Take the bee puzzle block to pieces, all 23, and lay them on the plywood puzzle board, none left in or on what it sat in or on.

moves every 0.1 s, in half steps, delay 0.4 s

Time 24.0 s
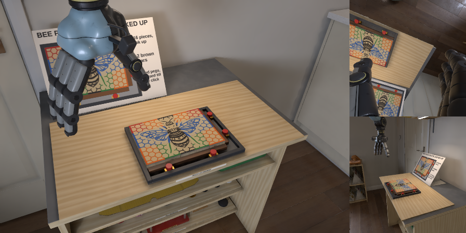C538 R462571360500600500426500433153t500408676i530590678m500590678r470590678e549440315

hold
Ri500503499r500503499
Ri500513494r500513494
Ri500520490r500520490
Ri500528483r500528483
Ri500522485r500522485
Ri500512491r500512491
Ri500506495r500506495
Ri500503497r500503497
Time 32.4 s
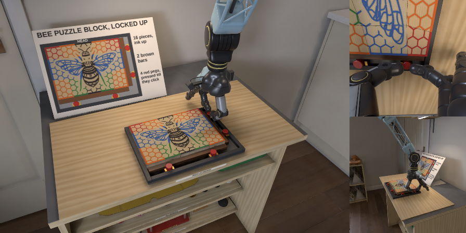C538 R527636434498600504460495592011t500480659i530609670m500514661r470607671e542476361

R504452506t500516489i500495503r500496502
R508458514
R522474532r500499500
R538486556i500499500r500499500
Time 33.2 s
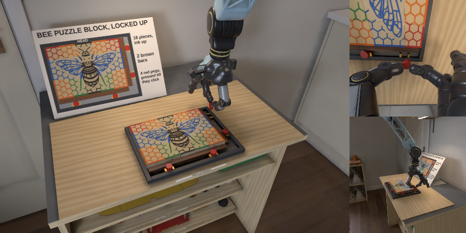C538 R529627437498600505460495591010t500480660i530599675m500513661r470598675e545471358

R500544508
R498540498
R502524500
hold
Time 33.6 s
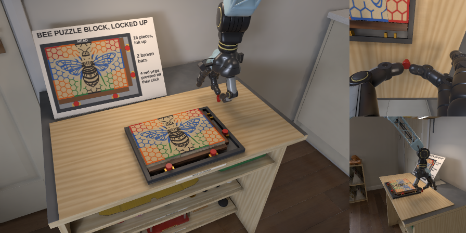C538 R537629449498600504460496592010t500480660i530598675m500513661r470596676e549477366

R500502500
hold
hold
Rt500513492i500499500m500482488
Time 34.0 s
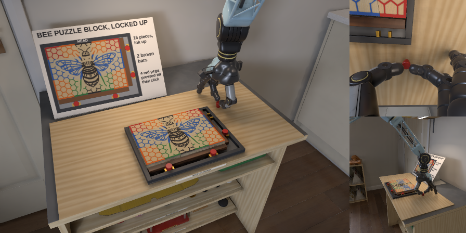C538 R538637450498600504460495592010t500480660i530596676m500513661r470595676e548482369

R500502500t500504498m500493497
Rt500499500i500501500m500500501
Ri500501500m500501500
Rt500499500
R500498500t500498500m500502500
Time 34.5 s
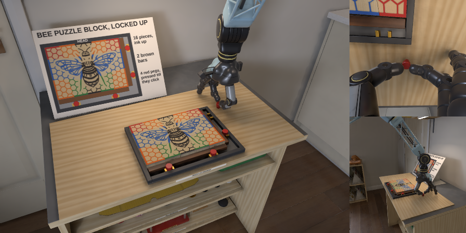C538 R538637450498600505460495592010t500480660i530595676m500513661r470595676e548482369

R502478500t500496500m500504500
R504458496t500494499i500509495m500508499r500510495
R502450468500504500500t500493499i500516491m500510499r500517491
R498458436500508500500i500520487m500509499r500517490
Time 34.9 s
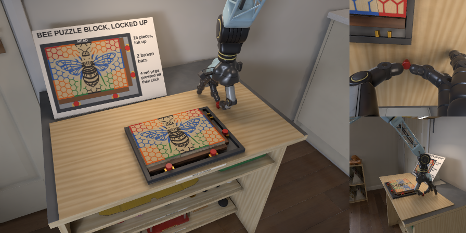C538 R538637450498600504460495592012t500479660i530596676m500514661r470595676e548483370

R492476402498512500500t500498499i500518487m500505500r500516489
R492488384498514500500r500514489
R494498378498516500500i500508493r500511492
R496500384500516500500r500507495
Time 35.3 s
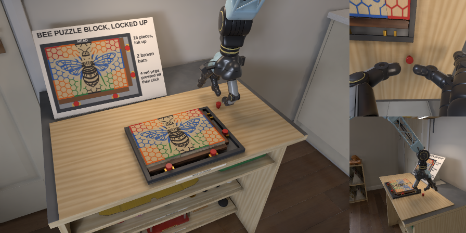C538 R538630447498600505462495592026t500473659i530608670m500522660r470607670e549477366

R496518402498512498500
R496534426498510498500i500502499
R498544458
R502538484r500501499
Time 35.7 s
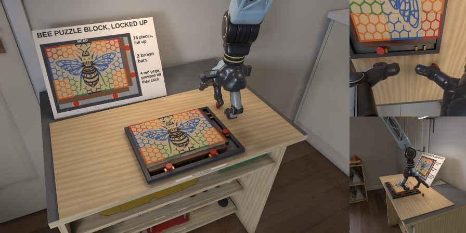C538 R537627424498600505471494596031t500472658i530622659m500525660r470623658e548466355

R504524498
hold
Rr500502498
hold
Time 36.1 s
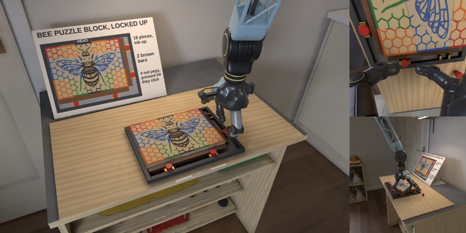C538 R537634411499600505477495597031t500472658i530625657m500525660r470623658e545464350

hold
Rt500504500m500496500r500502498
Rt500505500m500495500
Rt500505500m500495500
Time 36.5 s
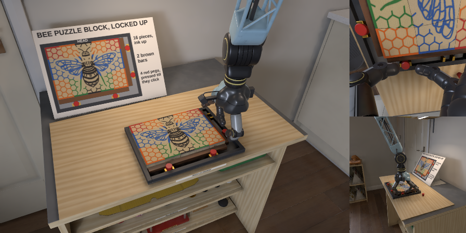C538 R537636411499600505477495597031t500472658i530625657m500525660r470623659e545465352

Rt500504500m500495500
Rt500503500m500495500
Rt500503500m500495500
Rt500498500m500495500
Rm500495500
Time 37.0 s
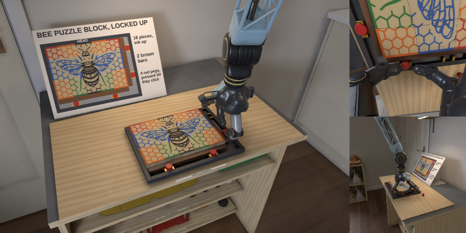C538 R537636411499600505477495597022t500476658i530625657m500521660r470622659e545465352

Rm500495500
Rm500495500
Rm500495500
Rt500504498m500497498
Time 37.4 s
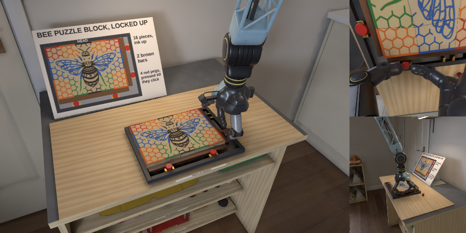C538 R537636411499600505477495597015t500477659i530625657m500515660r470622659e545465352

Rt500509497i500497502m500491494r500499500
Rt500513494i500494505m500484488r500496503
Rt500516492i500493506m500477484r500494505
Ri500492506r500494504
Rt500516491i500492506m500475483r500495503
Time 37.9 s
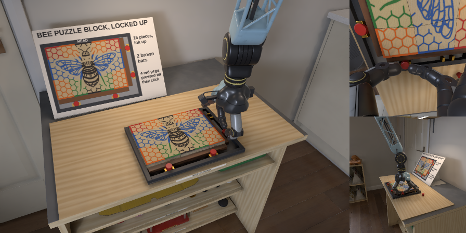C538 R537636411499600505477495597012t500476658i530625657m500511661r470622659e545465352

Ri500492506r500496503
Ri500492505
Rt500516491i500492505
Ri500492505r500501499
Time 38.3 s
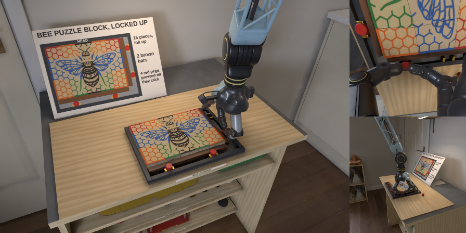C538 R537636411499600504477495597011t500478658i530617663m500512661r470613667e545465352

R500500500i500492505
R500492498
R500480496i500496502r500497502
R500466496
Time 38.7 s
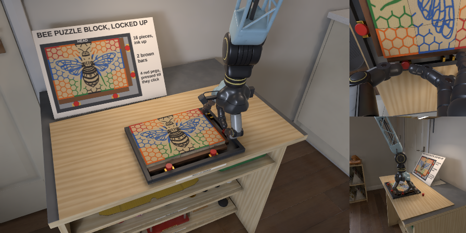C538 R537636411499600504477495597011t500478658i530607670m500512661r470608670e545465352

R502452500
R514454512500498500500i500498500r500499500
R528468532500494500500
R552484558498492500500i500497501e532504526
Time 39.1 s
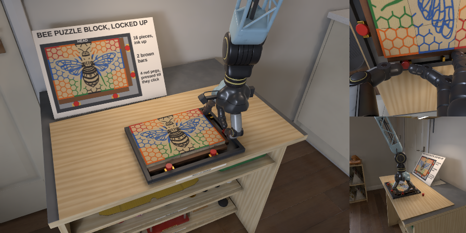C538 R537635411499600505477495597010t500478659i530600674m500511662r470607670e545465352

R572496580498488500500i500498501r500496502e542518546
R584504592500486500500
R588506594500486500500r500495503
R588502588500488500500
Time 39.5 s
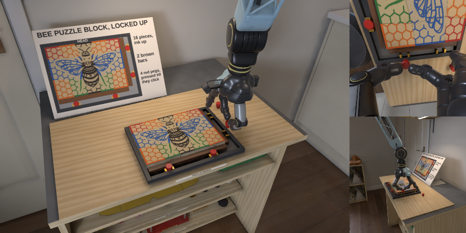C538 R540627413499600505475495597010t500478659i530597675m500511661r470604672e548460348

R584508578500488500500
R564526556502490500500
R538546532
R512550510
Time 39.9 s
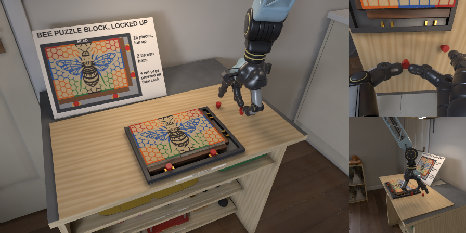C538 R555626431498600504467496594010t500478659i530595676m500511661r470601674e558464359

R502540502
R498520500
R498506500
R498500500
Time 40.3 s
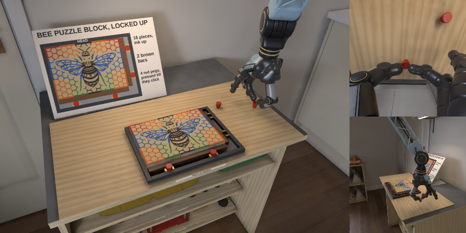C538 R568631443498600504460496592010t500478659i530595676m500511661r470599675e566471368

hold
hold
Rt500509495m500487492
Rt500501500m500499500
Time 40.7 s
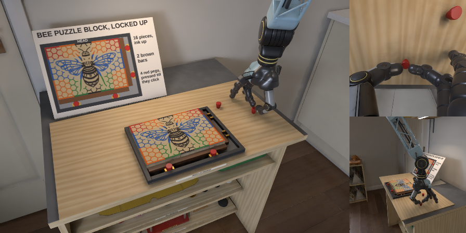C538 R568637443498600504461496592010t500478659i530595676m500511661r470599675e567475371

Rt500499500m500501500
hold
Rt500498500m500502500
R500496500t500497500i500510495m500505500r500508495
R500480500t500496499i500517491m500509499r500514491
